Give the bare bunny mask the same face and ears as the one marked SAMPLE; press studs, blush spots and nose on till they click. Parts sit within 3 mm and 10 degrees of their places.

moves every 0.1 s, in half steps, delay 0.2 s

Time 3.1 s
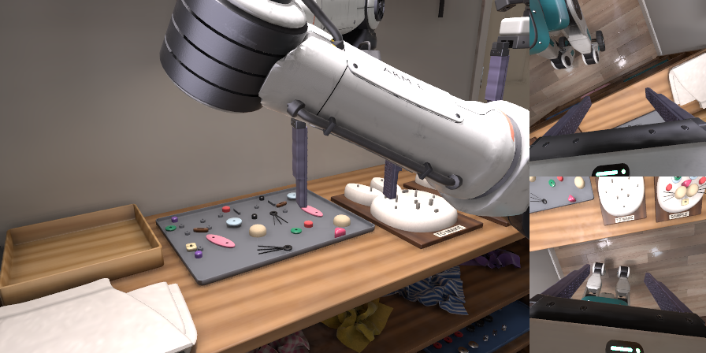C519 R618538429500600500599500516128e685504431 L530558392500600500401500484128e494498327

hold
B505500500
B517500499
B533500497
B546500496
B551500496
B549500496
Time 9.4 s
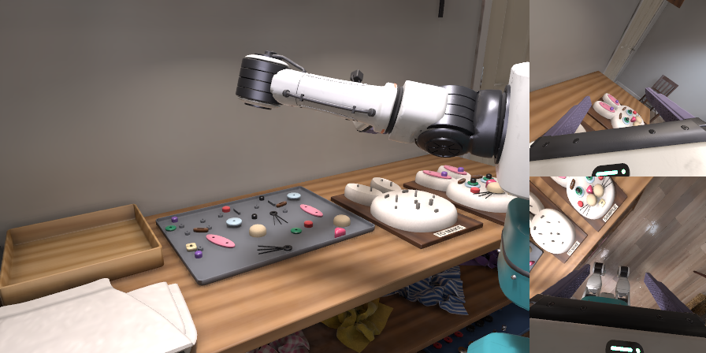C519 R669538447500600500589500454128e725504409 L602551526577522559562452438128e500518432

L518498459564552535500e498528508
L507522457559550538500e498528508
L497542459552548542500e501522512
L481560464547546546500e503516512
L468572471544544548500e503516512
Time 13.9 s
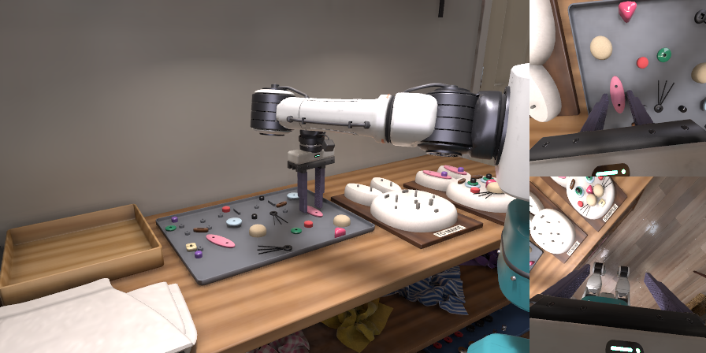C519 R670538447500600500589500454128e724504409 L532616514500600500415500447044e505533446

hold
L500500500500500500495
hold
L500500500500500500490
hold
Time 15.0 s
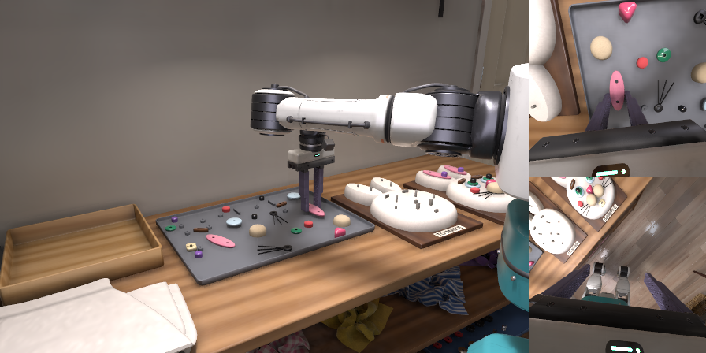C519 R669538447500600500589500454128e724504409 L532611515500600500415500447033e505532446

L564442520500496500500
L579460525500494500500
L587480526500494500500
L591494529500496500500
L592502530500496500500
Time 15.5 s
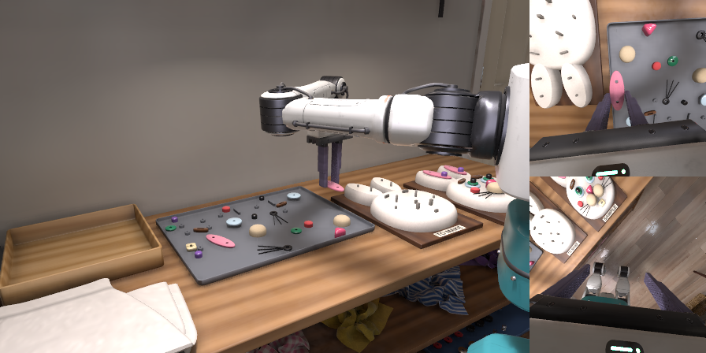C519 R670538447500600500589500454128e724504409 L550598520500600500418500443033e511535456

L588506528500494500500e555506555
L573506524
L555504518502496499500
L530504509
L509500503
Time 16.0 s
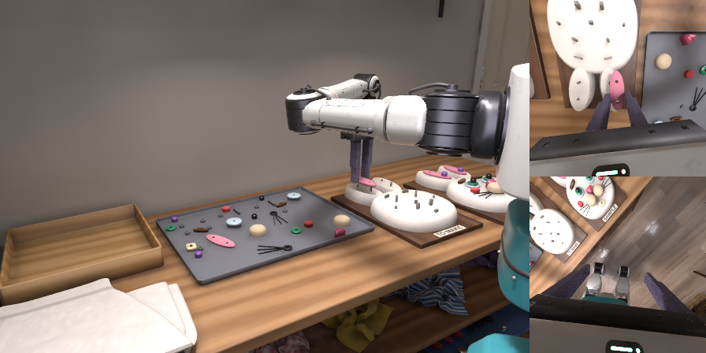C519 R670538447500600500589500454128e724504409 L572599527500600500420500440033e525537469

hold
hold
L491502508500488500500
L484506515500478500500
L489510512500484500500
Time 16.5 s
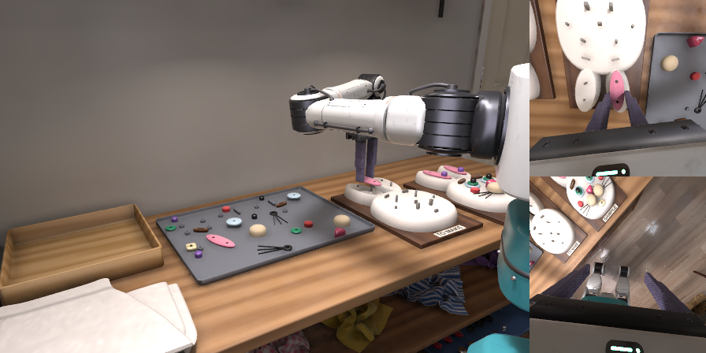C519 R670538447500600500589500454128e724504409 L572599528500600500423500436033e526537469

L498512504
L500512500
L500512500
L500514500
L500516500
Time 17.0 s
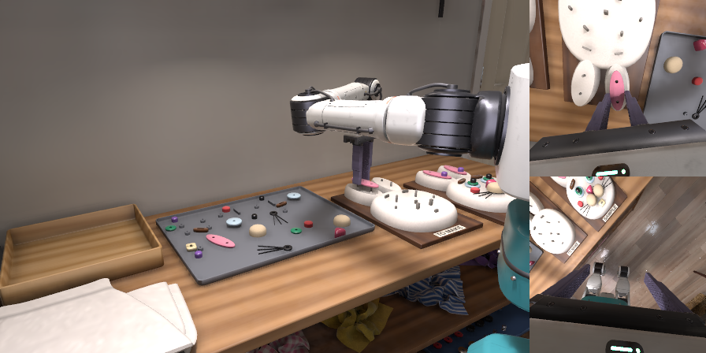C519 R670538447500600500589500454128e724504409 L571602530500600500428500431033e526538469

L500516500
L500514500
L500508500
hold
hold
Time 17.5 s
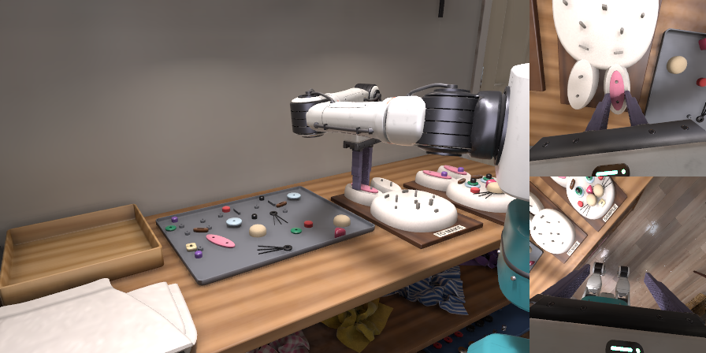C519 R670538447500600500589500454128e724504409 L571606530500600500428500431033e526539469

L500502500500500500515
L500502500500500500509
hold
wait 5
L497472499
L489446495
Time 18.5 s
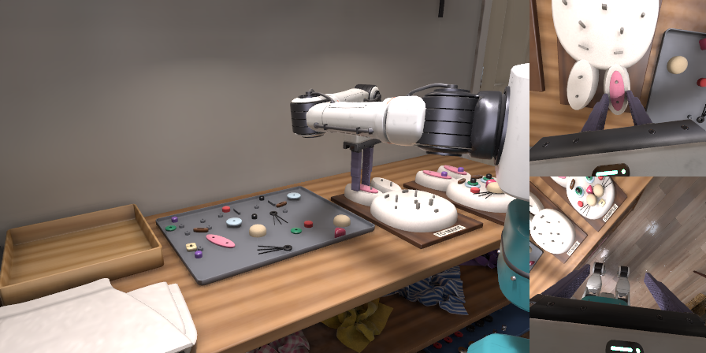C519 R669538447500600500589500454128e724504409 L571605530500600500427500431042e526539469

L459452474500498500500
L425474456
L410492447500498500500
L409504445500496500500
L409510445
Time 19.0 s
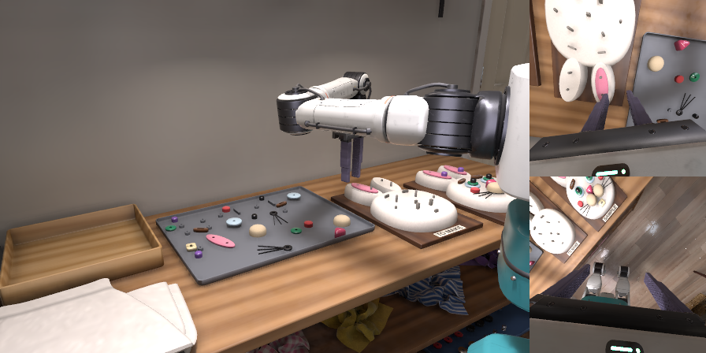C519 R669538447500600500589500454128e724504409 L557597522500600501428501430042e514535459

L407512446497498499500
L407512446497496499500
L409512445
L407512446498498501500e467480421
L407512446498496501500
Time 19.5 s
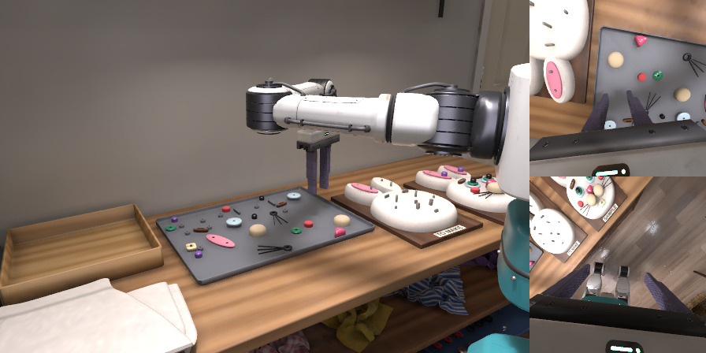C519 R669538447500600500589500454128e724504409 L531600506500600500431501428042e501529437

L409512445
L409512445500498500504
L407512446500496500500
L407514446e493492442
L407514446e495496446
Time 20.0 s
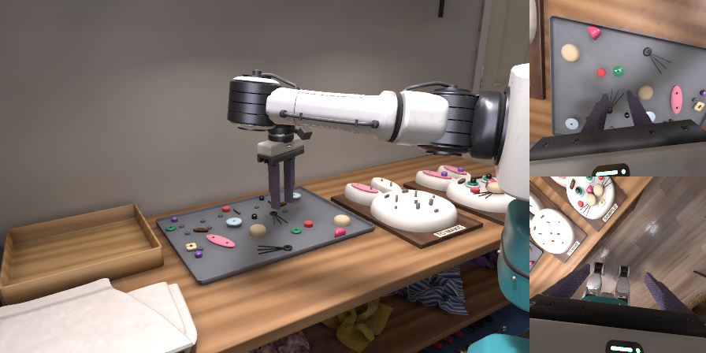C519 R670538447500600500589500454128e724504409 L505603491500600500433500426042e496523418

L407512446500498500500e498494453
L407510446501496502497e499498455
L411512449499496503500
L424510454
L441508465498498501500
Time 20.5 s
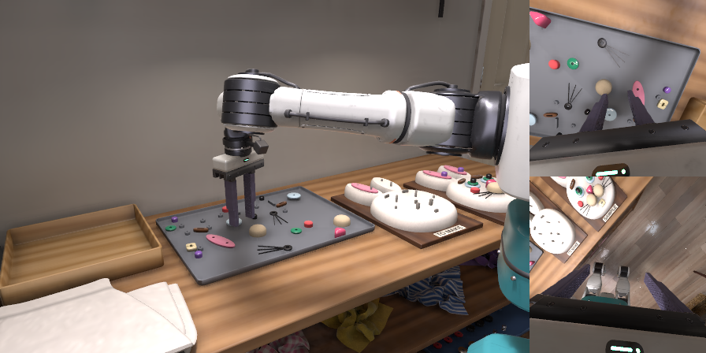C519 R669538447500600500589500454128e725504409 L480607476500600500435500424046e495522404

L468504480
hold
hold
hold
hold
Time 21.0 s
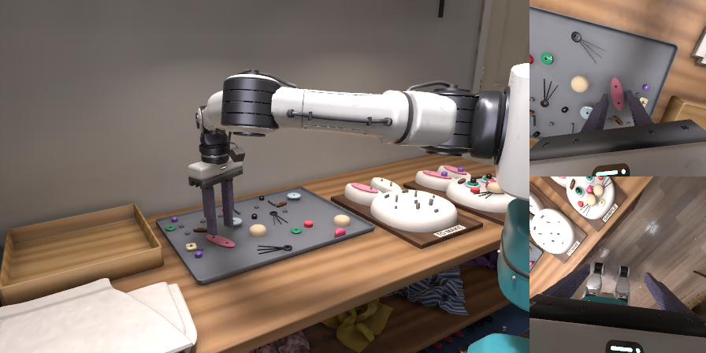C519 R670538447500600500589500454128e725504409 L472608471500600500435500424043e495522402

hold
L494518506
L491536511
L494538509
L499530503502500499495
L500518500
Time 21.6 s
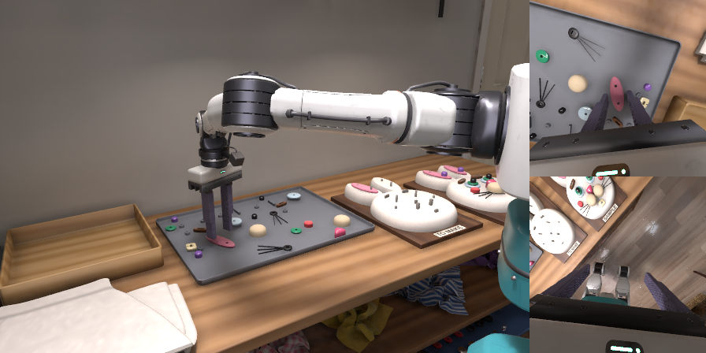C519 R669538447500600500589500454128e724504409 L471613473500600499435500424043e495524405

L501510502
hold
L500502500
L500500500500500500495
L500500500
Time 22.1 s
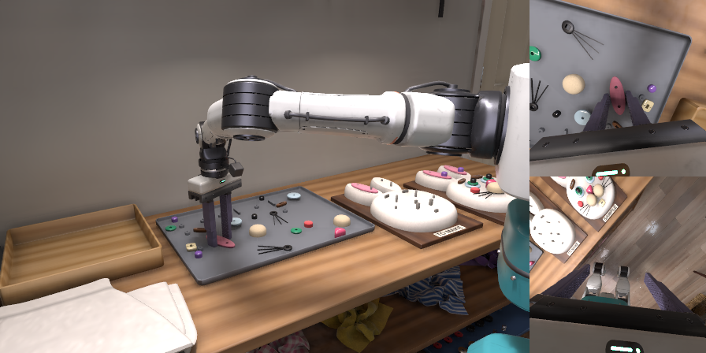C519 R669538447500600500589500454128e724504409 L471616473500600500435500424038e495525406

L500500500500500500490
hold
hold
hold
L500472500e501498490
L507444503500502500500e501492487
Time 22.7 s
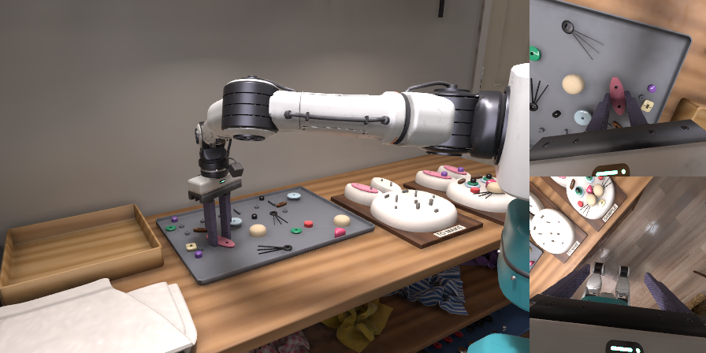C519 R670538447500600500589500454128e724504409 L471617473500600500435501424033e495525406

L537444519498506501500e502486496
L569456536498510501500e502486513
L588472545500512500500e500496522
L594484548500514500500
L595488550499514498500
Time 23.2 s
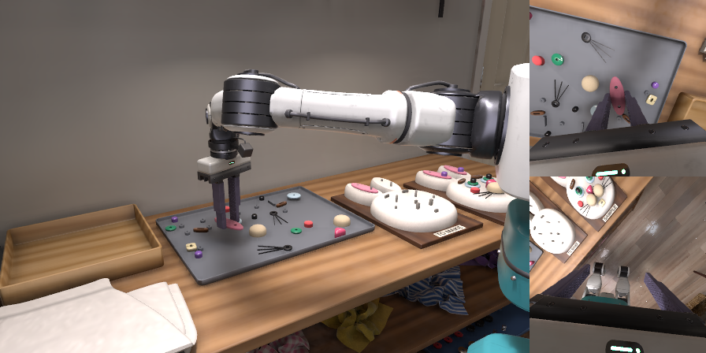C519 R670538447500600500589500454128e724504409 L481605478499600500431500427033e495522407

L595490550499512498500
L594490551502512499500
L594490551502512499500
L595490550499512498500
L595490550500514500500e514526568
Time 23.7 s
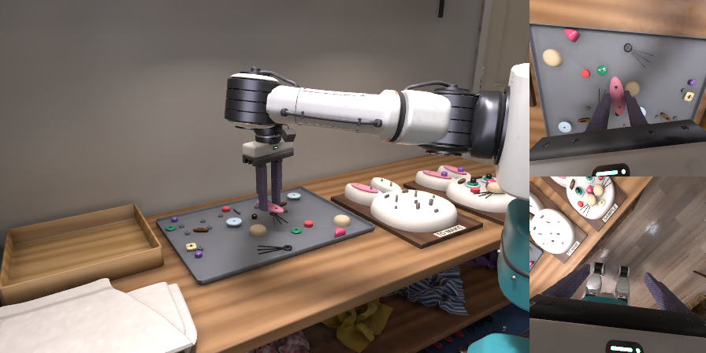C519 R670538447500600500589500454128e724504409 L507601492499600500423500436033e496523420

L595490550500514500500
L595488550502512499500
L594490551502512499500
L594492551500512500500
L595494550500512500500
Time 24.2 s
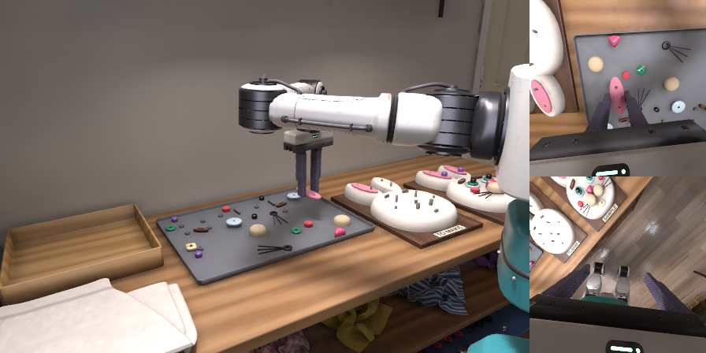C519 R669538447500600500589500454128e724504409 L534598506500600500416500446033e502530441

L595496550502514499500
L595500550502514499500
L595504550500512500500
L594506551500512500500e571514568
L595504550502512499500e574506561
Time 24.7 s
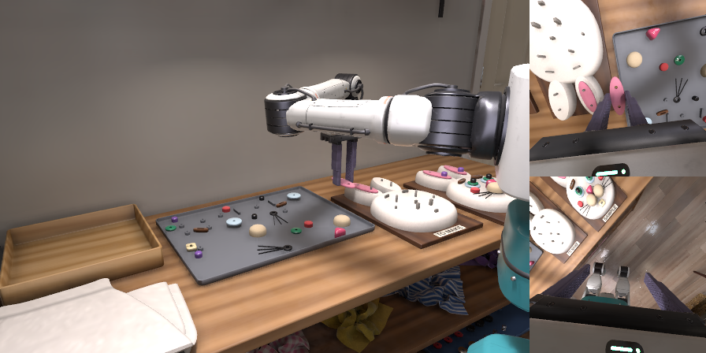C519 R669538447500600500589500454128e724504409 L563598522500600499409499458033e518537462

L595504550503512501500
L592506549503512501500
L579504543502512499500
L560502532502508499500
L531502518502504499500
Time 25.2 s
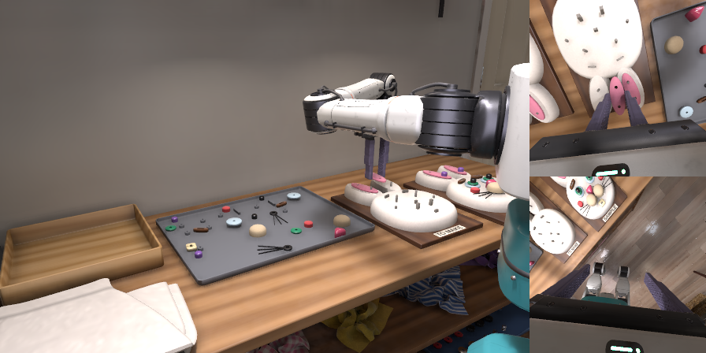C519 R670538447500600500589500454128e724504409 L586599534499600499405499468033e540539478

L509500506
hold
hold
L500508500
L500516500
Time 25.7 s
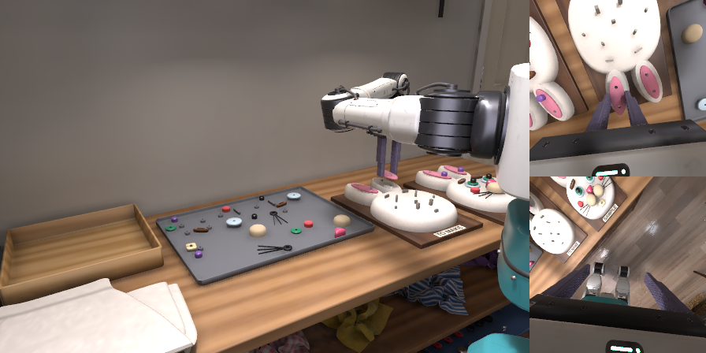C519 R669538447500600500589500454128e724504409 L592599537500600500404500471033e544539479

L500516500
L500514500
L500514500
L500516500
L500516500
